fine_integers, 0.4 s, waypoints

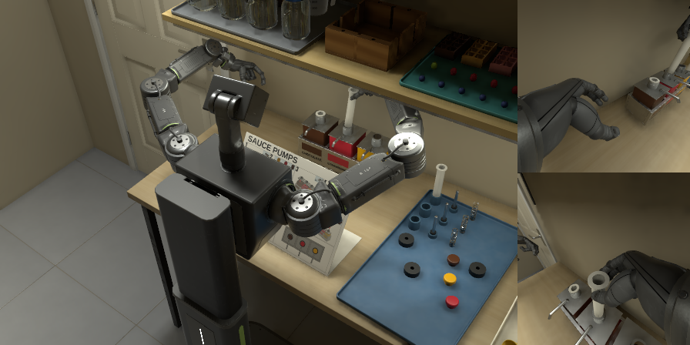R 627 -19 316, -22 64 -74, 94 35 2, 18, tips 13 22 105, 22 52 106, 5 52 105, -8 36 47, -18 35 43. L 580 359 243, -16 -62 -76, -97 26 0, 49, tips 13 -8 104, 20 -70 106, 5 -70 106, -8 -34 55, -18 -33 50. Base. Camera -767 -805 1391, 56 50 -66, 62 -78 -6
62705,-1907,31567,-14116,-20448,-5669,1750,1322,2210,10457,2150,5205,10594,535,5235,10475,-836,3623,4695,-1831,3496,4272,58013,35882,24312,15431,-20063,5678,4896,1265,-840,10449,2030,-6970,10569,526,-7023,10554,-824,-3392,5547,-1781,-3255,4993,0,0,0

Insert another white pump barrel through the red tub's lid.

62701,-1375,30588,-14095,-20436,-5632,361,1526,4023,9903,1912,4203,10274,488,4515,10214,-842,3636,4668,-1804,3499,4274,58038,35874,24299,15491,-20126,5576,4879,1291,-768,10450,2032,-6952,10569,523,-7028,10550,-825,-3395,5548,-1751,-3247,4978,-7,2,1
